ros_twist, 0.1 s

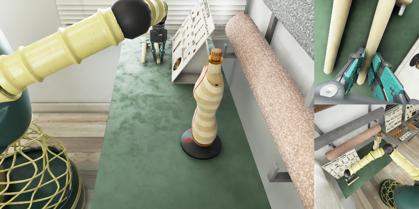R 797 132 19, 0 0 -100, 96 -29 0, 19. Base. Camera 373 -929 698, 28 70 -66, 93 -36 1

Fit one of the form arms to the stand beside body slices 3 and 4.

twist: {linear: {x: 0.002, y: -0.002, z: 0.056}, angular: {x: 0.00, y: 0.00, z: 0.00}}
gripper: {position: 0.009}
cmd_vel: {linear: {x: 0.000, y: 0.000}, angular: {z: 0.00}}
